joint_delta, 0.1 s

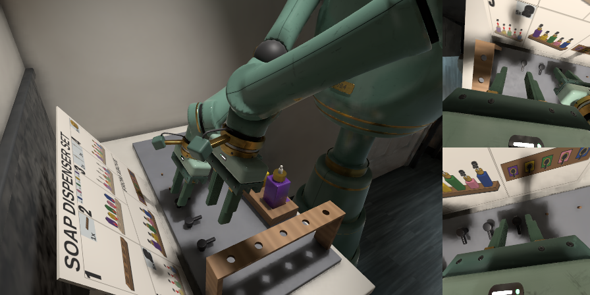R joints 35 -7 -28 45 20 -71 48, 542 -77 52, 34 0 -94, 0 -100 0, 38. L joints 87 11 -127 73 -115 55 -122, 526 96 162, 26 1 -97, 0 -100 -1, 38. Torso joints 546. Base. Camera 687 368 493, -42 -73 -54, -88 48 4

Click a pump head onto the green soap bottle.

R515494491444491550490500 B500500500
